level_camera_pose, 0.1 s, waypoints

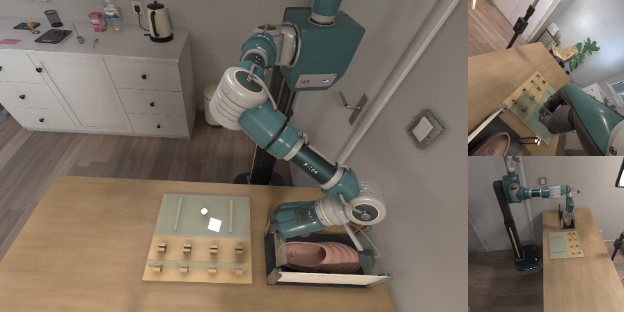R 156 565 204, -9 99 13, -99 -8 -13, 0, tips 17 40 124, 22 53 126, 5 51 125, -12 50 121, -27 49 109. Base. Camera 802, 4 77 64, 100 -5 0
R539641301491599513401492487000t500500500i500500500m500500500r500500500l500500500 B500500500

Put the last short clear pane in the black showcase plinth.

R539642300t502536480i497477488m500493495r500497498l500499500
